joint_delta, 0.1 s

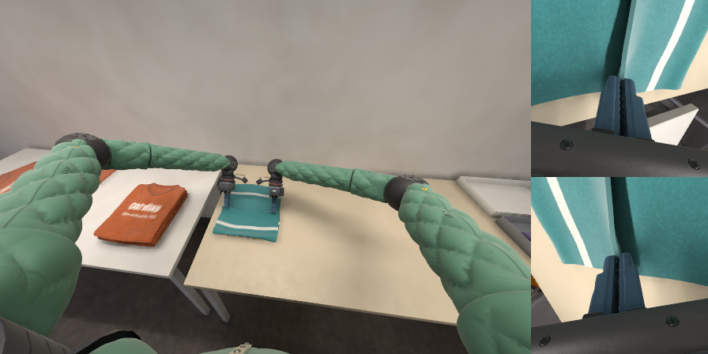R joints 71 17 -95 79 103 -93 -30, 706 48 43, -56 -1 -83, 83 1 -56, 3. L joints 84 42 -114 88 110 -86 -50, 706 287 42, -56 0 -83, -83 0 56, 3. Torso joints 778. Base. Camera 152 15 745, 75 10 -66, 13 -99 0

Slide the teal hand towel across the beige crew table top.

R492490503470511488480497 L490485501469513482485502 B500500500
